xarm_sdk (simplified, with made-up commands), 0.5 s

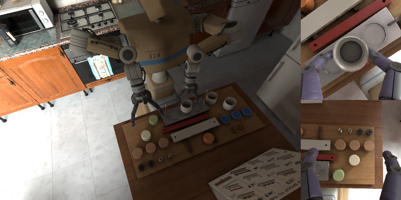R 488 -250 258, 54 0 -84, 0 -100 0, 126, tips 0 -74 146, 0 74 147. L 402 17 109, 35 -21 -91, -53 -85 0, 61, tips 0 39 146, 0 -38 147. Base. Camera 868 -324 963, -55 14 -82, 35 94 -7
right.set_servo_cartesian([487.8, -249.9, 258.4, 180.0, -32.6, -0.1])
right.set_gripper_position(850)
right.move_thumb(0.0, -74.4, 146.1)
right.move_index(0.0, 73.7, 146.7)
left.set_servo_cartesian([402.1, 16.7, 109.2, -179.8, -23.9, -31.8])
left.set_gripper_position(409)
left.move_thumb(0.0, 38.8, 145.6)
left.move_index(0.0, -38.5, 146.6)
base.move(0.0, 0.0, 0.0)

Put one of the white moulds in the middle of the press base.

right.set_servo_cartesian([487.9, -250.1, 258.2, 179.9, -32.6, -0.1])
right.move_index(0.0, 73.6, 146.8)
left.set_servo_cartesian([405.7, 10.4, 90.4, -179.8, -24.0, -31.9])
left.set_gripper_position(309)
left.move_thumb(0.0, 22.5, 142.6)
left.move_index(0.0, -15.4, 141.6)
